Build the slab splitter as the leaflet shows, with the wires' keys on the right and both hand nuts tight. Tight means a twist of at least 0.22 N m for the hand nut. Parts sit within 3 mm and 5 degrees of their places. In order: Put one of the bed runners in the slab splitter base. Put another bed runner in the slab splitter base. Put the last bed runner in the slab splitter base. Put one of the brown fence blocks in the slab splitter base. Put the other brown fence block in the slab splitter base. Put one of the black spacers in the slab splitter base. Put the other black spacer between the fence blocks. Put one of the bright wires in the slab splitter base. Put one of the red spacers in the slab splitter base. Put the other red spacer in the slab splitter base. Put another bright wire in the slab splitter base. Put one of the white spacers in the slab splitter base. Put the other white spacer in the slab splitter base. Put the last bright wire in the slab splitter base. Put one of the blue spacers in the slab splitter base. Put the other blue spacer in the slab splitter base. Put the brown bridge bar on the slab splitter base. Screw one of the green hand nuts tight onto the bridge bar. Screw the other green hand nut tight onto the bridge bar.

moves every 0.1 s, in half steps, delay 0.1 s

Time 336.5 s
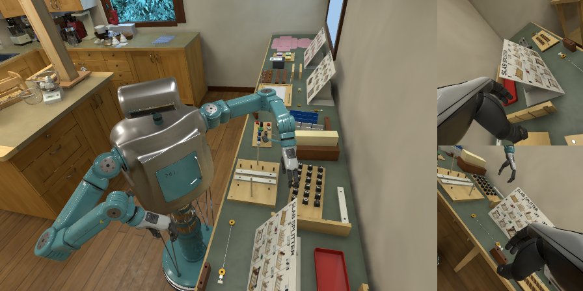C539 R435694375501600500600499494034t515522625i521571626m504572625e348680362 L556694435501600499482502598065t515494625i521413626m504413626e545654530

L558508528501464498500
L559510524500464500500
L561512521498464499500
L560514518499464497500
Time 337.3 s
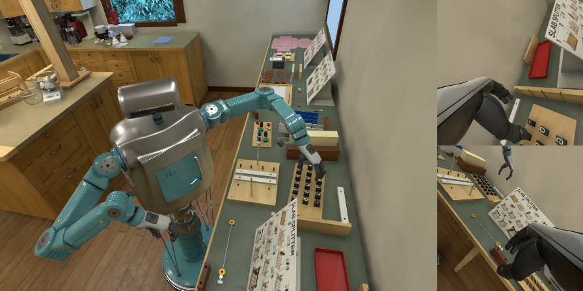C539 R435694375501600500600499494034t515522625i521571626m504572625e348680362 L581699444502600499434502575065t515494625i521413626m504413626e544654533

L556526507501464498500
L556528503500464500500
L554530502498464499500
L551534503499464497500
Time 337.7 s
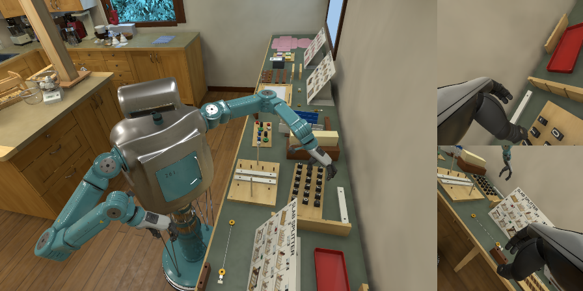C539 R435694375501600500600499494034t515522625i521571626m504572625e348680362 L593704446502600499416502555065t515494625i521413626m504413626e546656528

L549538502499464497500e513512466
L547542499501470498500
L543544497501476498500
L536550498
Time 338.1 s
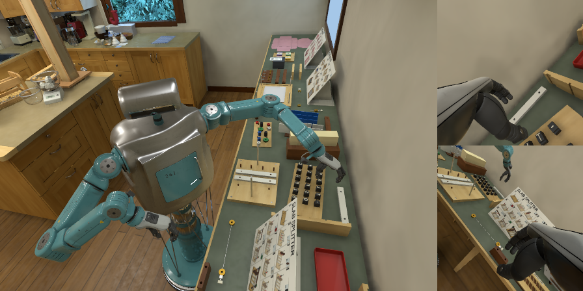C539 R435695375501600500600499494034t515522625i521571626m504572625e349681362 L604712446503600499405503532065t515494625i521413626m504413626e548660521

L530550500498496499500
L520532500
L507512499
hold
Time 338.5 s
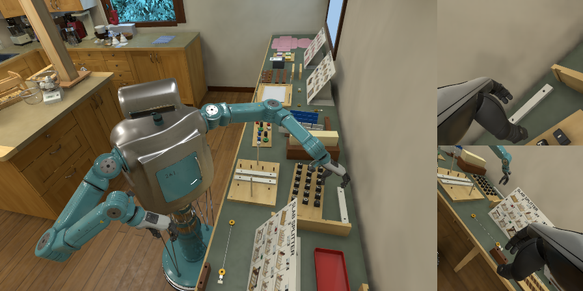C539 R435694375501600500600499494034t515522625i521571626m504572625e349680362 L610722446503600499404503526065t515494625i521413626m504413626e549663516

hold
hold
hold
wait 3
L519522502
